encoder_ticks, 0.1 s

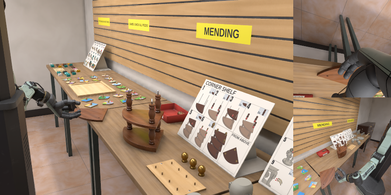R joints 0 21 67 -54 -71 -70, 645 -228 79, 5 -100 -3, 42 5 -91, 50, tips 20 22 148, 31 90 150, 8 90 150, -13 49 80. Torso joints 668. Base. Camera -854 -305 576, 94 -19 -29, -20 -98 0
2054,2287,2807,1433,1235,1252,50,20,22,148,31,90,150,8,90,150,-13,49,80,668,0,0,2048

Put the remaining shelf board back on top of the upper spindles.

2043,2281,2783,1419,1273,1195,49,20,22,148,31,90,150,8,90,150,-13,49,80,668,0,0,2048
